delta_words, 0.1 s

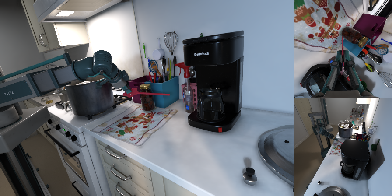R -126 197 760, 21 69 69, -18 -67 72, 2. Camera 420, -5 32 95, 99 15 0

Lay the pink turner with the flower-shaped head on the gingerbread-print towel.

R left 10 down 58 near 26 tipnear 2 ccw 6 tipright 9 close 2
